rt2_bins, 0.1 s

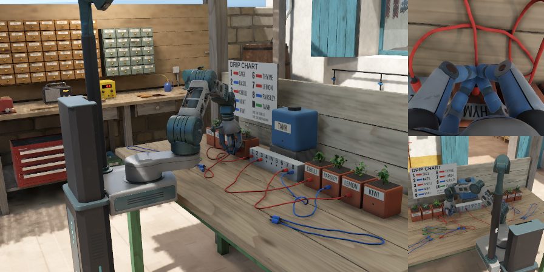R 616 263 891, 10 0 -99, 64 77 7, 3, tips 0 -9 157, 11 0 158, 0 13 158, -12 0 159. Base. Camera -434 -1427 1466, 45 86 -24, 88 -48 -3

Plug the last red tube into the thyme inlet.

0 128 128 128 128 128 128 219 128 127 127 130 128 128 128 130 128 127 128 128 128 128 128
